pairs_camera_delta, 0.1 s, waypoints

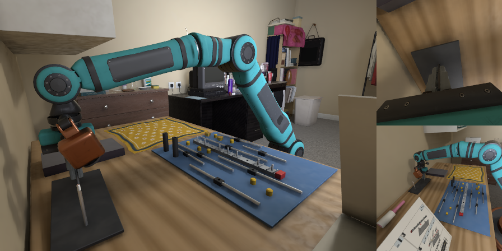R -286 121 508, 3 96 28, 85 -17 50, 6. Base. Camera 303, -3 -96 -27

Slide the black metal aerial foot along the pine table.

position x=+20 y=-8 z=+8 rotation rx=+0.1 ry=+5.8 rz=+1.5 grip=-6 | base forward=-1 left=+1 turn_left=+0.0
